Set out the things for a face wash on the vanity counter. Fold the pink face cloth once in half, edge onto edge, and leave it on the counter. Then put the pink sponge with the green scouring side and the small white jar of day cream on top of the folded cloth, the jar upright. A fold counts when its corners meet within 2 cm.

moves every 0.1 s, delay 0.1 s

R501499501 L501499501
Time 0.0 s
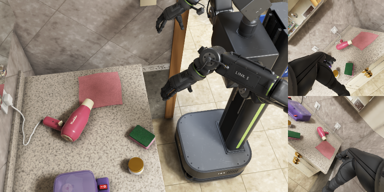C555 R533704480500600500401500487081t513490603i518589604m503590605r489590602l476588586e580651555 L533708402500600500599500514081t513510603i518411604m503411605r489410602l476412586e617667359

Lm500501500
Li498500500m500516499r500509501l500502501
Li496500500m500537488r500536496l502520506
Li496500500m501547468r502553473l505545497
Li497500500m502535463r502543457l506551473
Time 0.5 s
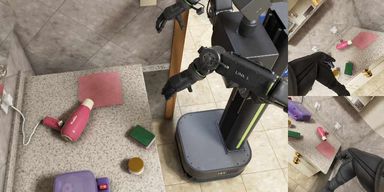C555 R533704480500600500401500487081t513490603i518589604m503590605r489590602l476588586e580651555 L533708402500600500599500514068t513510603i514411604m504449592r489448596l478435591e617667359

Lm501515474r502519463l503531461
Ll502509469
Lm500501495l500500489
Lm500500496r500500496l501500496
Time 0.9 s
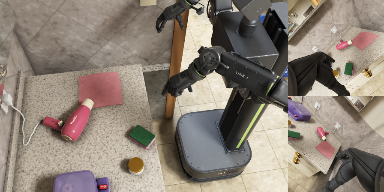C555 R533704480500600500401500487081t513490603i518589604m503590605r489590602l476588586e580651555 L533708402500600500599500514061t513511603i513411604m505464566r491466559l482467552e617667359

L501499499r500500498
L501498495502498501500r500500498
L499497487505495503500r500500498l500500499
R502500500 L497496478509491505500e512518487
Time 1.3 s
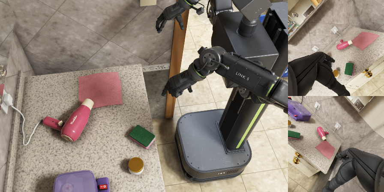C555 R533704480500600500401500487081t513490603i518589604m503590605r489590602l476588586e580651555 L533708401499600502599501516061t513511603i513411604m505463563r491467556l482467551e617668358

L496496468513489507500e515527482
L494498460517486508500e516536478
L492503455521485508500e514547474
L489510453524484508500e509557472
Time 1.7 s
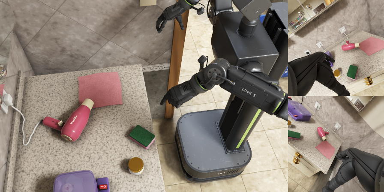C555 R533704480500600500401500487081t513490603i518589604m503590605r489590602l476588586e580651555 L530707388489597521595504531061t513511603i513411604m505463563r491467555l482467550e623680350

L484520457527485507500
L477530466529487505500e489569475
L468539481529491503500e474571479
L459545500527495500500
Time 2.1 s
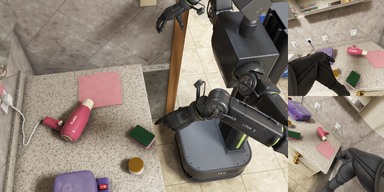C555 R533704480500600500401500487081t513490603i518589604m503590605r489590602l476588586e580651555 L524714377478586546589498545061t513511603i513411604m505463563r491467555l482467550e623698343

Re500500499 L451548523524500498500e444567491
L445548546520504496500e432557499
L443542569514509495500e420542509
L445536587507512495500e413526518
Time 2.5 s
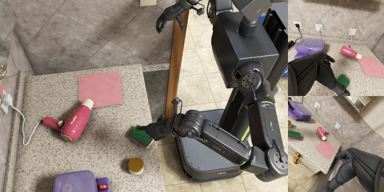C555 R533704480500600500401500487081t513490603i518589604m503590605r489590602l476588586e580651555 L505731389483569571590481540061t513511603i513411604m505463563r491467555l482467550e598725340

L452530598501514495500e411510527
L461526602494515497500e417494532
L471522599488515499500e423482538
L480520590483514501500e431472542
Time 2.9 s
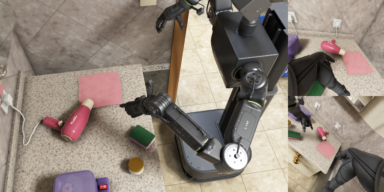C555 R533704480500600500401500487081t513490603i518589604m503590605r489590602l476588586e580651555 L490742422500571570594477524061t513511603i513411604m505463563r491467555l482467550e569726350

Re499501500 L486518577481512502500e441466543
L490516563480510504500e452463543
L492514548480508505500e464463538
L494511535481506506500e473467534
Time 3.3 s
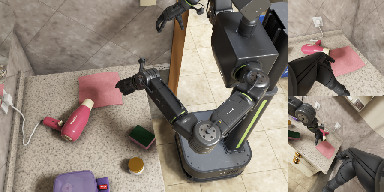C555 R533704480500600500401500487081t513490603i518589604m503590605r489590602l476588586e581651555 L486748443506584554597483516061t513511603i513411604m505463563r491467555l482467550e554717361

L496508524484504505500e481472528
L497505515489502504500e487479522
L498503508493501503500
hold
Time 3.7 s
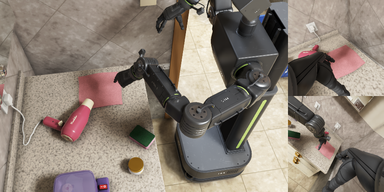C555 R533704480500600500401500487081t513490603i518589604m503590605r489590602l476588586e580651555 L484751452503593538599492514061t513511603i513411604m505463563r491467555l482467550e546706373

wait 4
L502499500
hold
L502498500
hold
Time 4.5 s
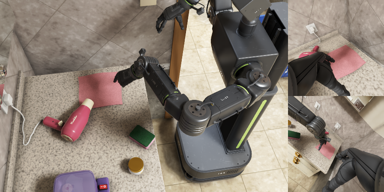C555 R533704480500600500401500487081t513490603i518589604m503590605r489590602l476588586e580651555 L484751452502593537599492514061t513511603i513411604m505463563r491467555l482467550e546705373

L502499501
hold
hold
L499503502501500500500t500496501i500503501
L496507505t500491501i500509501
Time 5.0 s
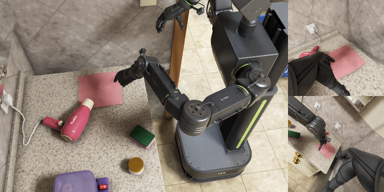C555 R533704480500600500401500487081t513490603i518589604m503590605r489590602l476588586e580651555 L484751452502593537599492514061t513510603i513411604m505463563r491467555l482467550e546705373

L493512508502500500500t500489501i500511501
L490515510503500500500t500487500i500513500
L489518511504500500500t500488500i500512500
L489520511505500500500t500497500i500504500
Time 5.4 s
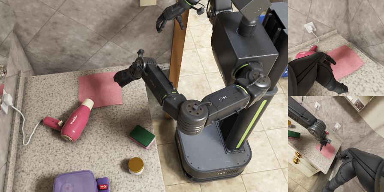C555 R533704480500600500401500487081t513490603i518589604m503590605r489590602l476588586e580651555 L482754454502592539599492514043t513499605i513424605m505463563r491467555l482467550e544708375

L490520511t501486499i501515499m500500498r500499499l500500499
L491519510t500499500i500501500m501500500r500499500l501500500
L492517509t500487499i500513499m500500499r500500499l500500499
L494514507t499502500i499496500m500500501r500500501l500500501
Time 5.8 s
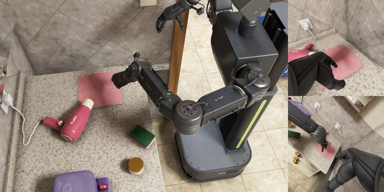C555 R533704480500600500401500487081t513490603i518589604m503590605r489590602l476588586e581651555 L478762458503590543599491513026t513488604i513435605m505463562r492466555l482467550e541714380

L496512505
L497509503
L499506502e498501504
hold
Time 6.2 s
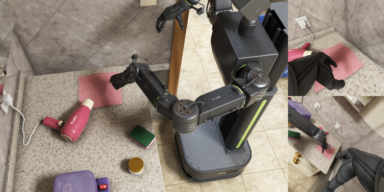C555 R533704480500600500401500487081t513490603i518589604m503590605r489590602l476588586e581651555 L476767460503590543599491513028t512488604i512433605m505463562r492466556l482467551e540716382

L501500500
hold
hold
hold
L501507500
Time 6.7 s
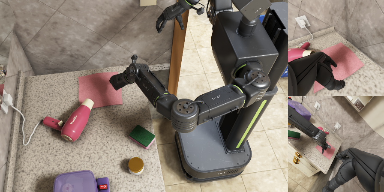C555 R533704480500600500401500487081t513490603i518589604m503590605r489590602l476588586e580651555 L476767460502590543599491513028t512489604i512433605m505463563r492466556l482467551e540716382

L500515500
L500519500
L501517500
L501515500
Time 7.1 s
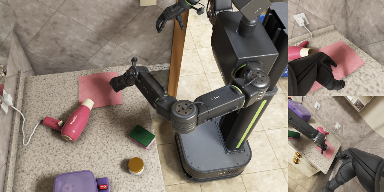C555 R533704480500600500401500487081t513490603i518589604m503590605r489590602l476588586e580651555 L475772460503590543599491513028t512489604i512433605m505463563r492466556l482467551e540718382

L503513500
L514509501
L527504503e504500492
L539502505e506498488
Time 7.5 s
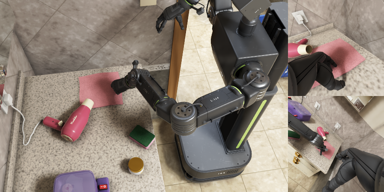C555 R533704480500600500401500487081t513490603i518589604m503590605r489590602l476588586e580651555 L478776461502590543599491513029t512489604i513431605m505463563r492466556l482467551e540721382

L545501506
L547501506
L547502506500500500500
L541503505499500504500i500503501
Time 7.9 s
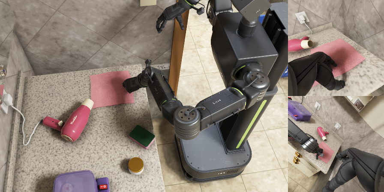C555 R533704480500600500401500486081t513490603i518589604m503590605r489590602l476588586e581652555 L494776463501590543599493514029t512489604i513431605m505463563r492466556l482467551e543721377

L534504504498500510500
L526506504498500516500
L521507503497500519500i499504500e501516501
L518508503497500521500e500517503
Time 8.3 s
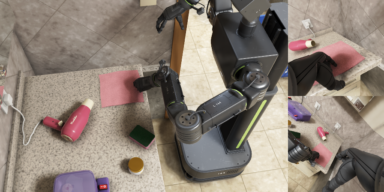C555 R533704480500600500401500487081t513490603i518589604m503590605r489590602l476588586e581652555 L503777464488591541599507514030t512489604i513430606m505463563r492466556l482467551e544724375

L516508503497500522500i499505499
L515508503497500523500
L515507505498501522500i500506499e503531506
L514505509500502518500e523566499
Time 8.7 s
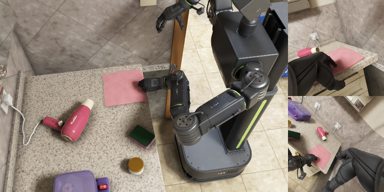C555 R533704480500600500401500487081t513490603i518589604m503590605r489590602l476588586e580651555 L507779464462585537592536513029t512489604i512432605m505463563r492466556l482467551e544733377

L509504503499501514500i500505500e542587494
L505504496498499511500e543575493
L503505493497498511500e532547497
L504505496498498511500i500502500e521528500
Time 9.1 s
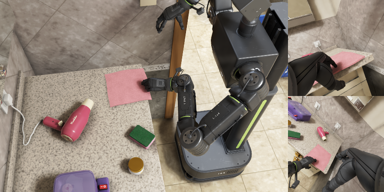C555 R533704480500600500401500487081t513490603i518589604m503590605r489590602l476588586e580651555 L509780465450579536586550511028t512489604i513434605m505463563r492466556l482467551e556757376

L504505499498499512500e519525502
L505505500498500513500i500502500e521525502
L505500500499500511500e517520502
L505495500499500508500e512513502
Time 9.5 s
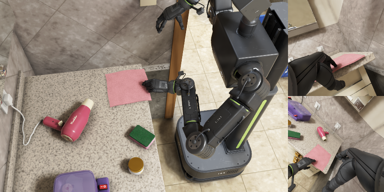C555 R533704480500600500401500487081t513490603i518589604m503590605r489590602l476588586e580651555 L510781465439572534578561510029t512489604i513432605m505463563r492466556l482467551e562765376

L503493500
Li500500501
Li500498500
Li500498500
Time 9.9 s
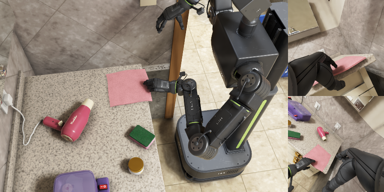C555 R533704480500600500401500487081t513490603i518589604m503590605r489590602l476588586e580651555 L511779465437570534576564510028t512489604i513433605m505463563r492466556l482467551e563766376

hold
Lt500497500i500503500
L500499501t500495500i500505500
L500498501t500495500i500505500e504505502
L499497501t500495500i500505500e506507503
L499497501t500496500i500506500e507508503
L499497501t500496500i500506500e506507503
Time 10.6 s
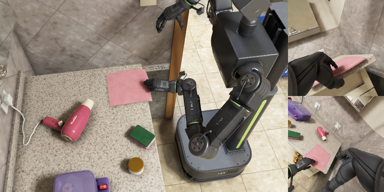C555 R533704480500600500401500487081t513490603i518589604m503590605r489590602l476588586e580651555 L510779465437570534576564510021t512484604i513438606m505463563r492466556l482467551e564767377

L498497500t500496500i500506500e506507503
L499497500t500496500i500506500e506507503
L499497501t500496500i500506500e506507503
L499497501t500496500i500506500e506507503
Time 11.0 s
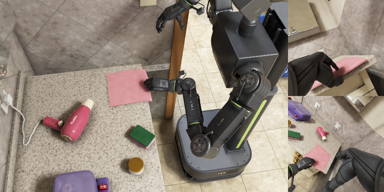C555 R533704480500600500401500487081t513490603i518589604m503590605r489590602l476588586e580651555 L510778465437570534576564510013t513479604i513446606m505463563r492466556l482467551e567770378

L499498501t500496500i501506500e506507503
L499498500t500496500i501506500e506507503
L500498500t500495500i501507499e506506503
L500498500t500495500i501507499
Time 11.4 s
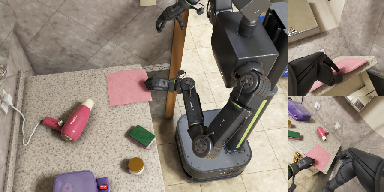C555 R533704480500600500401500487081t513490603i518589604m503590605r489590602l476588586e580651555 L509777465437570534576564510004t513474605i514453606m505463563r492466556l482467551e569773379

Lt500495500i501506499
Lt500494500i501506498
Lt500493500i501504499
Lt500494499i500503499
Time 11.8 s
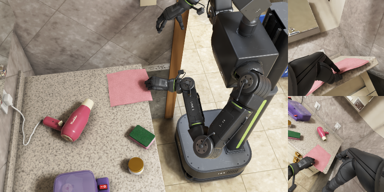C555 R533704480500600500401500487081t513490603i518589604m503590605r489590602l476588586e580651555 L509777465437570534576564510000t513472606i514455606m505463563r492466556l482467551e570773379

Lt500490497i501510497m500500499r500500499l500500499
Lt501485494i503517493m500500497r500500497l501500498
Lt502481493i504520492
Lm500500497l501500498
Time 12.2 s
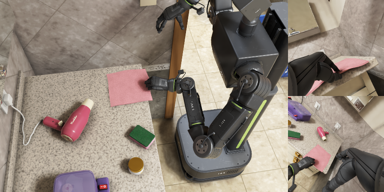C555 R533704480500600500401500487081t513490603i518589604m503590605r489590602l476588586e580651555 L509777465437570534576564510000t513470605i514455606m505463561r492466554l482467549e570773379

Lm500500497r500500498l501500498
Lr500500498
L500498499501499497500m500500497r500500498l500500498e501502502
L497495498501499493500r500500498l500500498e501504505
L493490496502498487500m500500498r500500498l500500498e496501506
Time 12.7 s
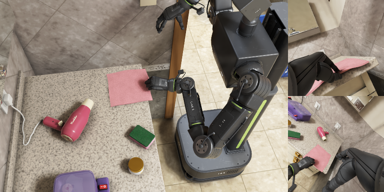C555 R533704480500600500401500487081t513490603i518589604m503590605r489590602l476588586e580651555 L509776465438570534577563511000t513470605i514456606m505463556r492466551l483467546e570774380

L489487494503498482500m500500498r500500498l500500498
L486483494503498480500m500500498r500499498e477484503
L483481496503500480500m500499498l500499499e457454491
L479481495503500480500r500499499l500499499e452438485
